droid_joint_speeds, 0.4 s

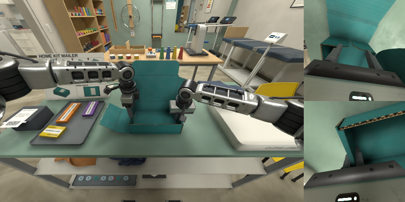R joints 73 36 -84 97 67 -83 62, 484 -138 29, 18 0 -98, 0 100 0, 9. L joints 96 26 -105 87 94 -77 -30, 496 101 84, 5 0 -100, 100 0 5, 72. Torso joints 326. Base. Head 0 40. Camera 123 0 449, 77 0 -64, 0 -100 0

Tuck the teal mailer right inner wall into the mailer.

[-0.07, 0.15, -0.07, 0.37, -0.50, 0.16, 0.31, 0.92, 0.00, 0.00, 0.00, 0.00, 0.00, 0.00, 0.00, 0.34, 0.000, 0.000, 0.000, 0.000, 0.00, 0.00]
